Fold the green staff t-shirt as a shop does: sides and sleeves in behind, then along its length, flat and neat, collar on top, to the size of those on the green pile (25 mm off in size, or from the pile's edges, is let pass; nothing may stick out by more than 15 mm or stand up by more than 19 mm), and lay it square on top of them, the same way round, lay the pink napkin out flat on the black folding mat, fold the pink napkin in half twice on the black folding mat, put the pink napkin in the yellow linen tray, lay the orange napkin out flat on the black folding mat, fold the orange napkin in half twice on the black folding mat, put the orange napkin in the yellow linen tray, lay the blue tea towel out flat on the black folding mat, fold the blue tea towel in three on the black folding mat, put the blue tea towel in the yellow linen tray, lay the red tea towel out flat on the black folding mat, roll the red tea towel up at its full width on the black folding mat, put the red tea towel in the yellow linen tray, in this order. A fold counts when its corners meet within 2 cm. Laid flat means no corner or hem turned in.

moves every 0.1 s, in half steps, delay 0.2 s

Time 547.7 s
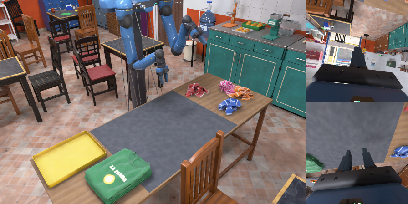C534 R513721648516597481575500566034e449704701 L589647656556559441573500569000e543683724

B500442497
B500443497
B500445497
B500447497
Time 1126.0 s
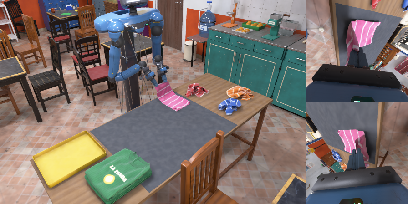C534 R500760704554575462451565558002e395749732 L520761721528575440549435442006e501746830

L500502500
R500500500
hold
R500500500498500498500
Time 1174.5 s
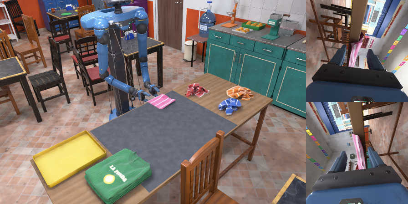C534 R484791700577500436500600500064e372751756 L505791718550500414500400500064e464751837

R504498496 L504500496
R502496500500500500495 L500496500500500500495
R500494502 L498494500
R500492500500500500495 L498494500500500500495
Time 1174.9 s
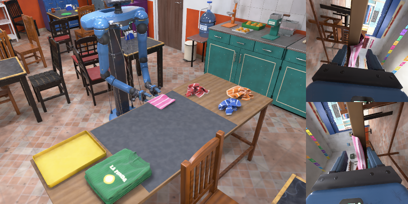C534 R485791698577500436500600500059e374751756 L507791716550500414500400500059e464751835

R498494502 L500494502
R496494504500500500495 L498494504500500500495
R496494504 L496492504
R496492504500500500492 L496492504500500500492
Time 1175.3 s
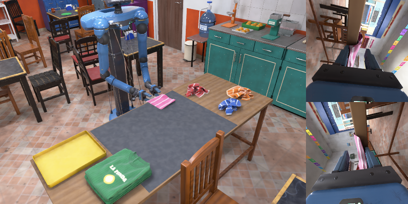C534 R485789699577500436500600500049e373751756 L506790716550500414500400500049e464751835

R498490502 L498492502
R500490500500500500494 L500490500500500500494
R502494498 L502492498
R504498496 L504498496
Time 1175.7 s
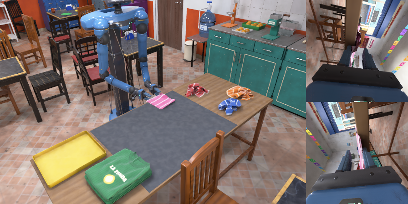C534 R485788699577500436500600500036e371751756 L506788717550500414500400500036e464751837

R504498494 L504498494
R504500494 L504498494
hold
R502498500
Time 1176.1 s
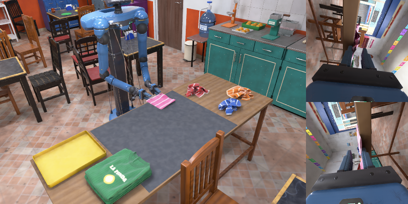C534 R485787699577500436500600500030e372751756 L506787716550500414500400500030e464751837

hold
hold
R498502500500500500492 L500502500500500500492
R498506500500500500482 L500506502500500500482
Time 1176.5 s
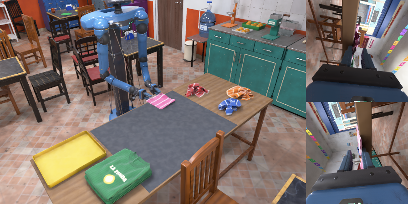C534 R486787698577500436500600500030e372751756 L507787716550500414500400500030e464751836

R500510500 L500508502
R500510502500500500470 L500508500500500500473
R498510502 L500508500
R498508500 L498508500
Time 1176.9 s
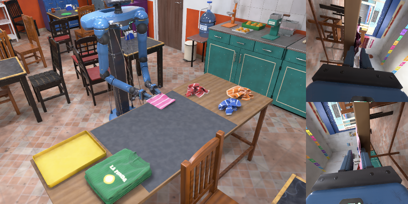C534 R486788698577500436500600500019e373751756 L507788716550500414499400500013e464751836

R500504498 L500506500
R500502500 L500504500
R500502500
hold
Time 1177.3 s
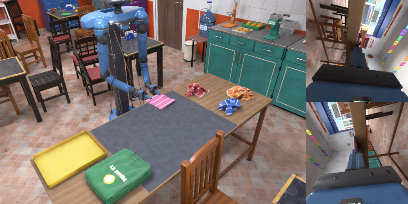C534 R485790698577500436500600500002e373751756 L507790716550500414500400500003e464751835

hold
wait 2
R498496498506500506500 L502496502506500504500
R498490500512500510500 L502490502512500510500
R500480502514500510500 L500482500514500512500
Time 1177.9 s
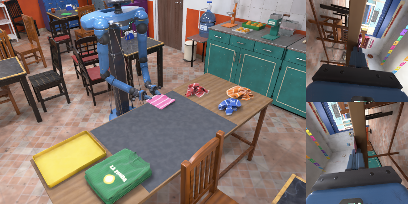C534 R486790698577500436500600500002e373751756 L507790716550500414500400500003e464751835

R500476500514500510500 L500476500514500512500
R502478500514500512500 L500478500514500510500
R502482498512500512500 L502482498512500510500
R502484498512500510500 L502482496512500510500
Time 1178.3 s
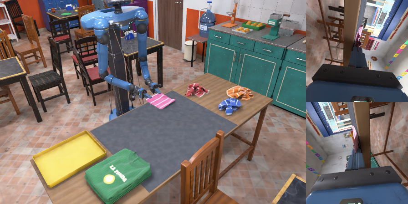C534 R485787698576512436492599510002e369751757 L507787716550512414508401490003e463750839

R502484496512500510500 L502482496514500510500
R502482494512500512500 L502482498514500512500
R502480494514500512500 L504482498514500512500
R504476494516500514500 L506478494516500514500
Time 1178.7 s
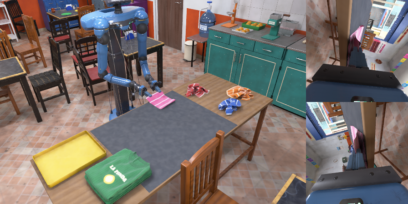C534 R486783698575525438484597519002e368750758 L507782715548524416515403481003e462750841

R506472492518500516500 L506472492520500516500
R508470490520500518500 L506470490522500516500
R510468490522500518500 L508468488522500516500
R510468490522500518500 L510468488520500518500
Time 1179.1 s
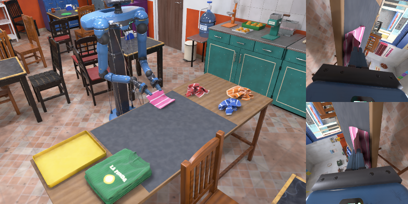C534 R487777696571539442475592531002e370751758 L508777714545539420526408470003e462750839

R512466488522500518500 L510468488520500518500
R514466486522500518500 L512466486522500518500
R514464486520500516500 L514464484522500516500
R514464484518500514500 L516464482518500516500
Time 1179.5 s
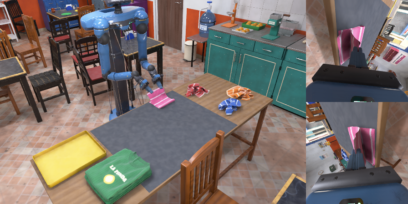C534 R489770694565557450463581545002e379752755 L510770712538557427537418456003e464752829

R516464482516500514500 L516462482516500514500
R518464478516500514500 L518464480516500512500
R518464476516500514500 L520464478516500512500
R520464474514502514500 L522464476516500512500
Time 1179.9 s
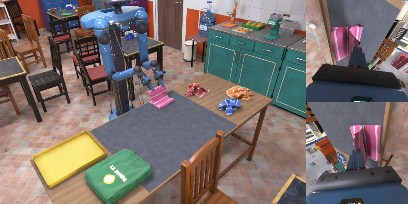C534 R493762690558571459454570555002e393751748 L514762708531571436546430445003e469751814

R526462472514500512500 L524466472516500514500
R533462465516500512500 L531464464516500514500
R535466461516500514500 L535464459516500512500
R531474464516500514500 L531472462516500512500
